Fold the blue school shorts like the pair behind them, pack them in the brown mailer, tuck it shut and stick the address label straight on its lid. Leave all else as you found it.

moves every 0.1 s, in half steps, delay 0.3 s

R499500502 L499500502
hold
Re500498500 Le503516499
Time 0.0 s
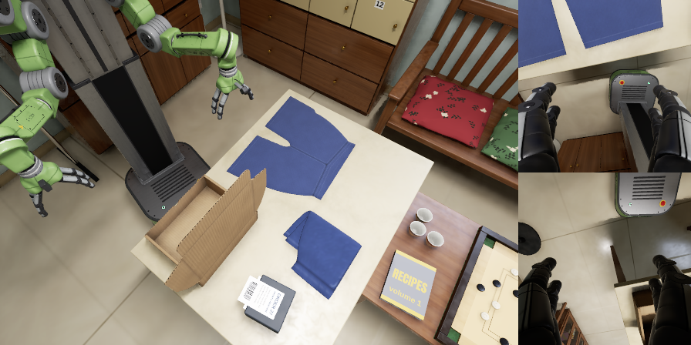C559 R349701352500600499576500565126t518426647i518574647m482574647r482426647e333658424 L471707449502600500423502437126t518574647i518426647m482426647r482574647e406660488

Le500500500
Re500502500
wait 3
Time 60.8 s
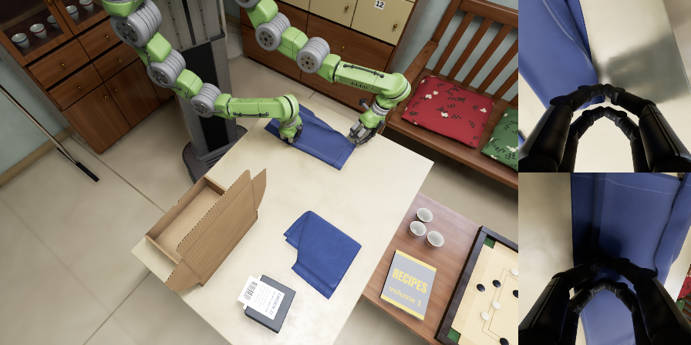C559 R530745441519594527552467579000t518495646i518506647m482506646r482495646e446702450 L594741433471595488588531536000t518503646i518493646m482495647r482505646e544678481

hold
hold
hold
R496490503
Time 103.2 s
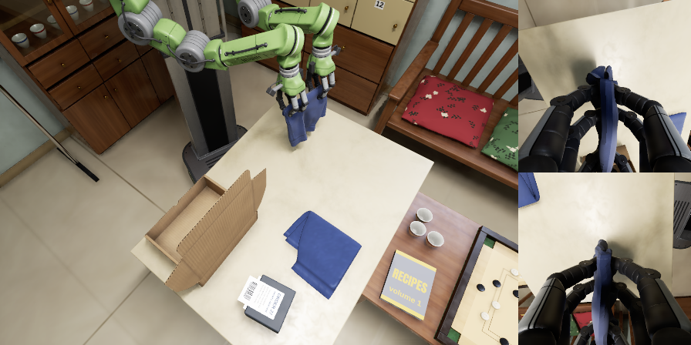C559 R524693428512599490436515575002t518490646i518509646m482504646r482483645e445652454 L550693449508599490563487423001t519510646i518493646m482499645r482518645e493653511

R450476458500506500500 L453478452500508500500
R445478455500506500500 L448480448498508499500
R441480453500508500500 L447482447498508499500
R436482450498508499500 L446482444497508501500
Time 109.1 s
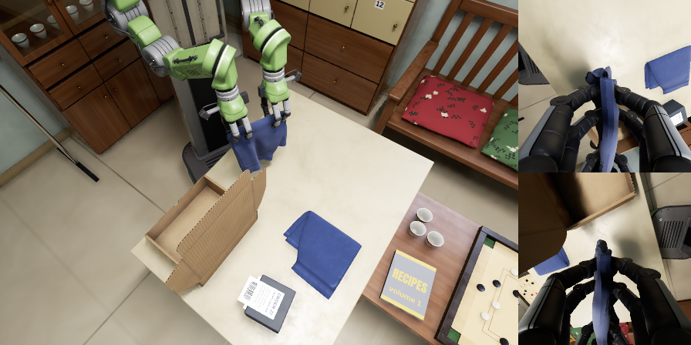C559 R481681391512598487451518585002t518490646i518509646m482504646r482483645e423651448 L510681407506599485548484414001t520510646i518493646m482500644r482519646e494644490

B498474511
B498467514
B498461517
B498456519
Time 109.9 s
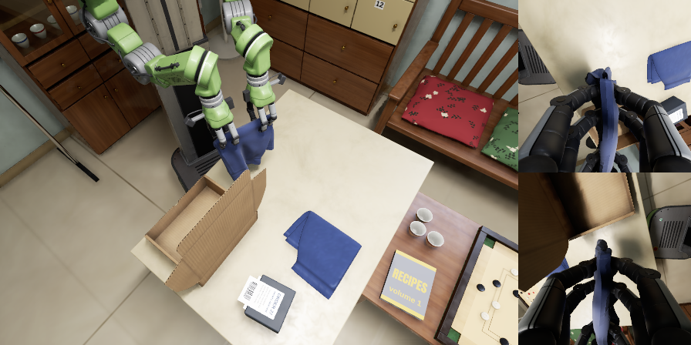C559 R470681385513598487446518582002t518490646i518509646m482504646r482483645e408651438 L498681403507599486553484417001t520510646i518493646m482500644r482519646e477644484

B498436528
B497434528
B497433528
B497432529
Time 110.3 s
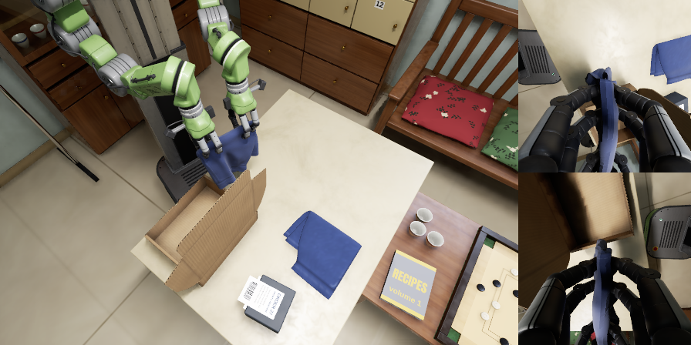C559 R458681377513598488440518578002t518490646i518509646m482504646r482483645e392651424 L485681396508599486559484421001t519510646i518493646m482500644r482519646e457644476

B497432529
B497434529
B497436528
B498439526
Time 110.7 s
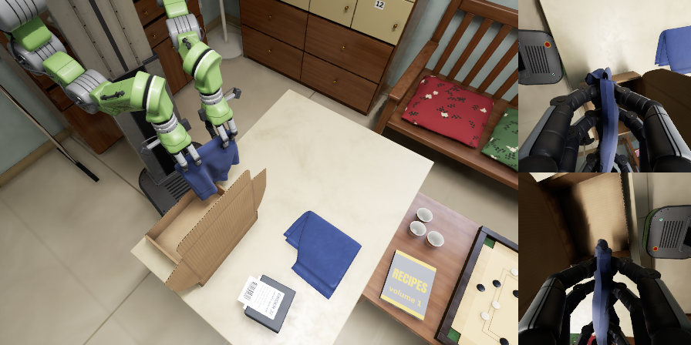C559 R444681365514598489434518573002t518490646i518509646m482504646r482483645e375651407 L469681387509599487565484426001t519510646i518493646m482500644r482519646e435644464

B498442524
B498446523
B497451522
B497456519
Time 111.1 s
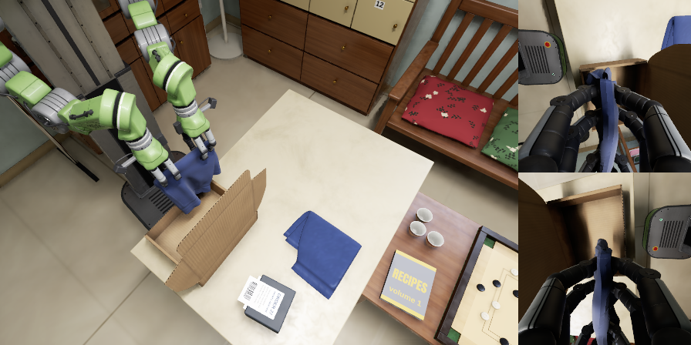C559 R431681353515598491428518567002t518490646i518509646m482504646r482483645e359651390 L454681377510599488571484431001t519510646i518493646m482500644r482519646e415644451

B498462516
B499468513
B499475511
B499482508
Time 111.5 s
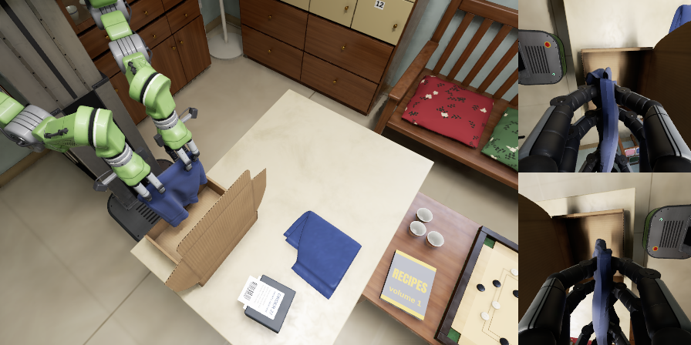C559 R422681343516598492424517563002t518490646i518509646m482504646r482483645e348651375 L444681368511599489575484436001t519510646i518493646m482500644r482519646e399644440

B499489505
hold
hold
hold
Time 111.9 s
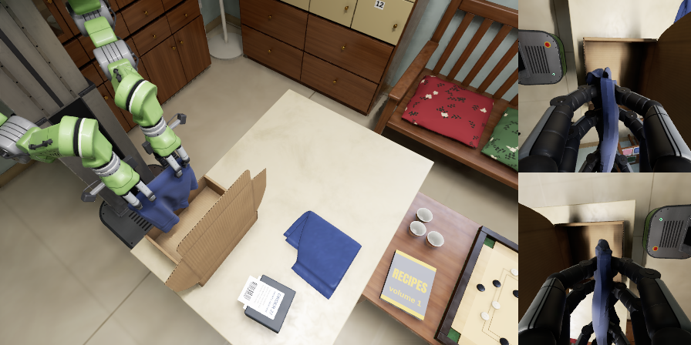C559 R418681337516598492422518560002t518490646i518509646m482504646r482483645e342651367 L438681363511599489577484438001t519510646i518493646m482500644r482519646e392644434

hold
hold
hold
R496498498500500500500
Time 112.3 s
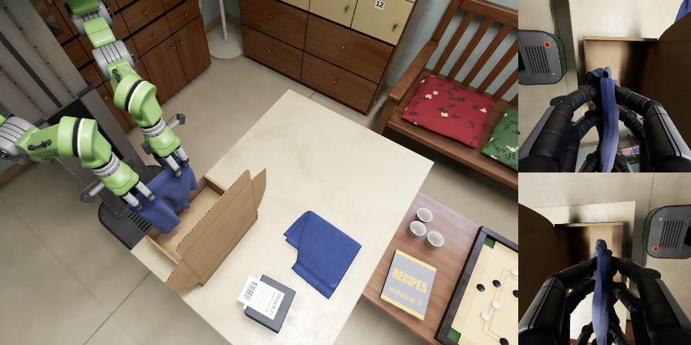C559 R418681338516598492422518560002t518490646i518509646m482504646r482483645e342651367 L438681364511599489577484439001t519510646i518493646m482500644r482519646e391644433

R497498501
hold
hold
hold
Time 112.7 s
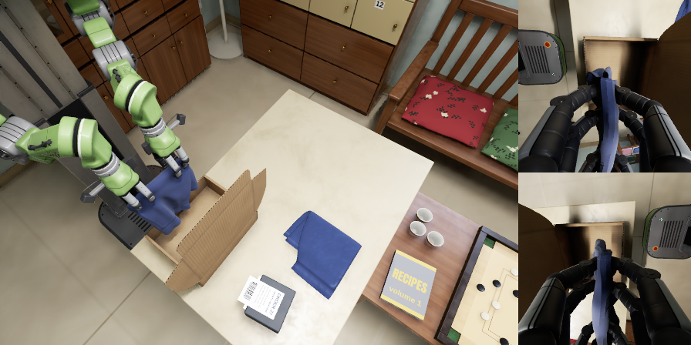C559 R417681337516598492422517560002t518490646i518509646m482504646r482483645e342651367 L438681363511599489577484439001t519510646i518493646m482500644r482519646e391644433

hold
hold
hold
hold
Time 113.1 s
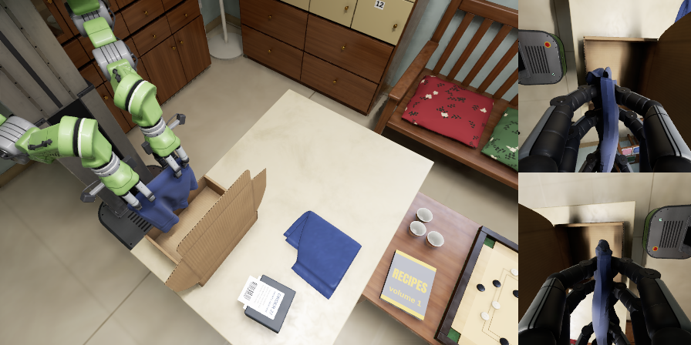C559 R417681337516598492422517560002t518490646i518509646m482504646r482483645e342651367 L438681363511599489577484439001t519510646i518493646m482500644r482519646e391644433

hold
hold
hold
hold
